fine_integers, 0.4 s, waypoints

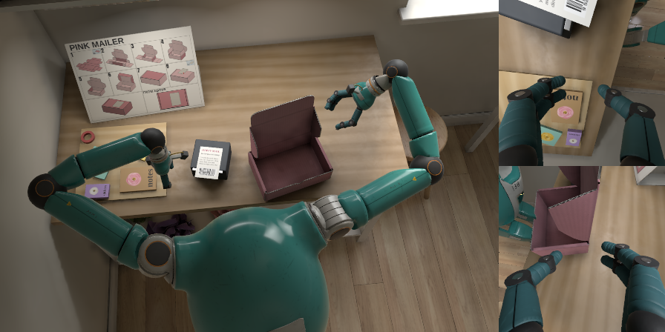R 415 -395 972, 0 70 -72, 100 1 0, 58, tips 0 -38 145, 12 37 147, -12 37 147. L 396 172 905, 1 -1 -100, -99 14 -1, 48, tips 0 33 145, 12 -32 146, -12 -32 147. Base. Camera -302 57 2286, 43 -9 -90, -27 -96 -3
41493,-39457,97194,-17632,-17758,-7199,5816,0,-3847,14528,1152,3680,14672,-1151,3679,14657,39551,17161,90487,-20582,23655,-198,4760,0,3287,14532,1152,-3202,14614,-1152,-3164,14657,0,0,0

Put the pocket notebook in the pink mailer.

41495,-39448,97211,-17634,-17767,-7184,5813,0,-3818,14524,1151,3660,14654,-1151,3734,14715,45134,27720,88855,-19783,24272,-166,4726,0,3244,14563,1152,-3130,14694,-1152,-3115,14686,-17,-3,-1
